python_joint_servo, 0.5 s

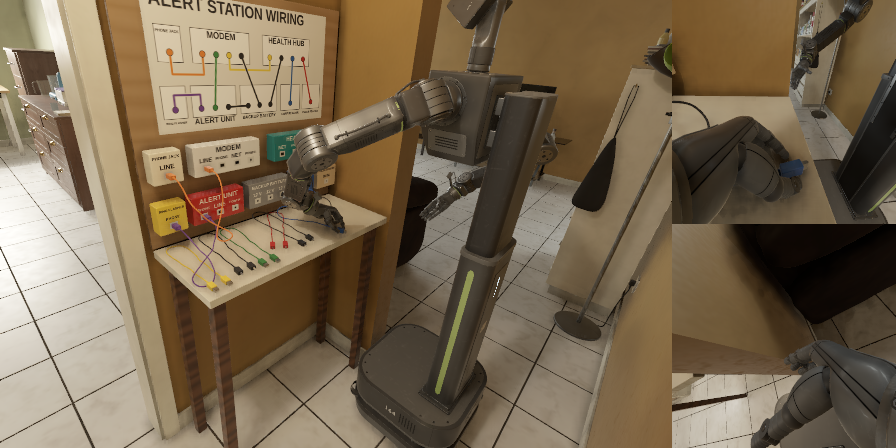R joints -50 43 0 109 97 -33 26, 209 -223 818, -3 94 -33, 70 -21 -68, 81, tips 13 -10 103, 18 89 104, 3 89 105, -11 90 102, -24 88 86. L joints 57 50 -106 75 -39 63 111, 329 211 834, -67 -15 -73, -22 98 0, 15, tips 12 -20 104, 13 -59 105, 5 -37 62, -8 -34 56, -18 -33 50. Torso joints 830. Base. Camera -371 1056 1386, 58 -68 -44, -74 -67 7
right.servo_j([-0.869, 0.743, -0.007, 1.898, 1.690, -0.578, 0.451])
right.gripper.move(0.081)
right.move_thumb(0.013, -0.010, 0.103)
right.move_index(0.018, 0.089, 0.104)
right.move_middle(0.003, 0.089, 0.105)
right.move_ring(-0.011, 0.090, 0.102)
right.move_little(-0.024, 0.088, 0.086)
left.servo_j([0.997, 0.864, -1.851, 1.309, -0.678, 1.099, 1.933])
left.gripper.move(0.015)
left.move_thumb(0.012, -0.020, 0.104)
left.move_index(0.013, -0.059, 0.105)
left.move_middle(0.005, -0.037, 0.062)
left.move_ring(-0.008, -0.034, 0.056)
left.move_little(-0.018, -0.033, 0.050)
torso.move(0.830)
base.move(0.000, 0.000, 0.000)

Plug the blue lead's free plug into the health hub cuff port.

right.servo_j([-0.869, 0.743, -0.007, 1.897, 1.691, -0.578, 0.450])
left.servo_j([0.991, 0.864, -1.852, 1.311, -0.680, 1.091, 1.930])
left.gripper.move(0.003)
left.move_thumb(0.013, -0.028, 0.104)
left.move_index(0.013, -0.049, 0.106)
